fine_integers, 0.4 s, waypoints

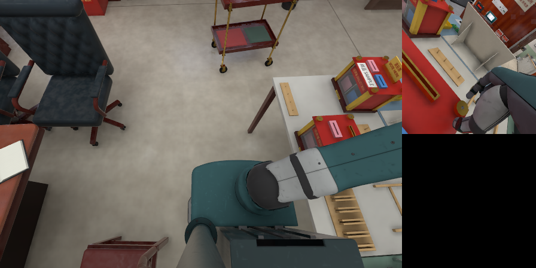R 188 -549 1013, -2 -1 -100, 23 -97 0, 27, tips 15 18 124, 15 76 125, 6 44 74. Base. Head 0 66. Camera -1 173 1716, 41 0 -91, 0 -100 0
18802,-54864,101319,31158,3603,-299,2710,1481,1790,12426,1512,7625,12531,641,4376,7399,0,0,0,-15,11509

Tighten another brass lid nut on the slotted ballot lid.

18797,-54883,100457,31147,3636,-264,2735,1490,1769,12427,1454,7656,12521,635,4384,7372,-4,0,-3,-21,11504
